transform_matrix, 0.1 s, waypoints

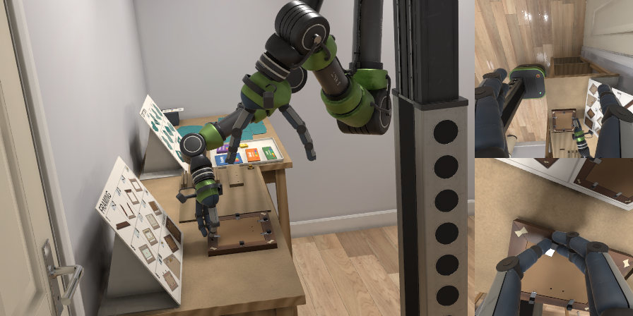R 506 2 844, 5 0 -100, 41 -91 2, 3, tips 0 -12 146, 12 6 145, -12 10 147. L 358 497 1192, 2 2 -100, 99 -14 2, 126, tips 0 75 145, 12 -74 147, -12 -74 147. Base. Camera 451 1565 1502, -3 -96 -28, -99 6 -11
right matrix: 0.911 0.408 0.053 0.506 0.409 -0.912 -0.004 0.002 0.047 0.025 -0.999 0.844; gripper: 0.003; thumb: 0.000 -0.012 0.146; index: 0.012 0.006 0.145; middle: -0.012 0.010 0.147
left matrix: 0.140 0.990 0.020 0.358 0.990 -0.140 0.018 0.497 0.021 0.017 -1.000 1.192; gripper: 0.126; thumb: 0.000 0.075 0.145; index: 0.012 -0.074 0.147; middle: -0.012 -0.074 0.147
base: 0.000 0.000 0.000

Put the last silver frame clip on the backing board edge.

right matrix: 0.909 0.414 0.051 0.506 0.415 -0.910 -0.007 0.003 0.044 0.027 -0.999 0.844; gripper: 0.000; thumb: 0.000 -0.008 0.144; middle: -0.012 0.004 0.144
left matrix: 0.147 0.989 0.021 0.358 0.989 -0.148 0.019 0.496 0.022 0.018 -1.000 1.192
